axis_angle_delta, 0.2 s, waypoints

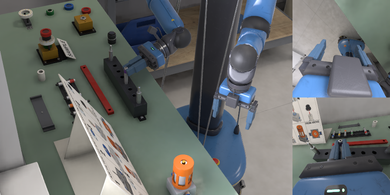R 449 -106 956, 85 -46 -26, -48 -88 0, 11. L 520 299 981, 0 0 -100, 0 -100 0, 94. Base. Camera 1588 572 1980, -67 -35 -65, -49 87 2

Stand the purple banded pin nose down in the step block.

right position: 0.0 0.0 -0.5; rotation: 0.57 0.64 0.51 0.6; gripper: 0.0
left position: 0.0 0.0 0.0
base: 0.0 0.0 0.0
